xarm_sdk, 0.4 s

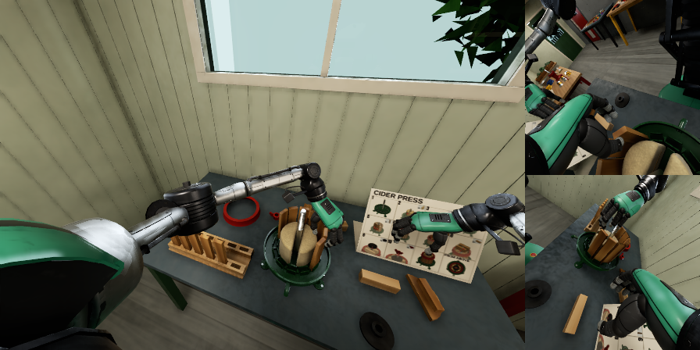R 564 -266 271, 0 0 -100, 13 99 0, 65, tips 15 6 124, 21 87 126, 4 87 126, -13 87 122, -27 89 109. L 480 -4 273, 2 -1 -100, 45 89 0, 37, tips 15 -21 124, 24 -72 125, 6 -73 125, -10 -40 66, -21 -40 59. Base. Camera 83 34 771, 74 32 -58, 39 -92 0
right.set_servo_cartesian([563.6, -266.1, 271.0, 180.0, 0.1, 172.7])
right.set_gripper_position(580)
right.move_thumb(15.2, 6.4, 124.5)
right.move_index(20.7, 86.9, 125.7)
right.move_middle(4.1, 86.9, 125.8)
right.move_ring(-12.9, 86.8, 121.6)
right.move_little(-27.4, 88.8, 109.3)
left.set_servo_cartesian([479.7, -3.8, 272.7, 179.9, 1.1, 153.5])
left.set_gripper_position(325)
left.move_thumb(14.8, -20.8, 124.3)
left.move_index(23.7, -72.3, 125.0)
left.move_middle(6.3, -72.5, 125.2)
left.move_ring(-10.2, -40.2, 65.8)
left.move_little(-21.1, -39.6, 59.3)
base.move(0.0, 0.0, 0.0)

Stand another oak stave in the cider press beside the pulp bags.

right.set_servo_cartesian([563.2, -265.5, 271.5, 180.0, 0.2, 172.7])
right.set_gripper_position(573)
right.move_thumb(14.9, 6.3, 124.5)
right.move_middle(4.1, 87.1, 125.9)
right.move_ring(-12.8, 87.6, 121.6)
right.move_little(-27.4, 88.5, 109.4)
left.set_servo_cartesian([446.2, 23.8, 283.6, 179.7, 1.2, 167.9])
left.set_gripper_position(321)
left.move_thumb(14.9, -20.5, 124.0)
left.move_index(23.6, -72.5, 125.0)
left.move_middle(6.3, -71.9, 125.1)
left.move_ring(-10.2, -40.1, 65.8)
left.move_little(-20.9, -39.6, 59.4)
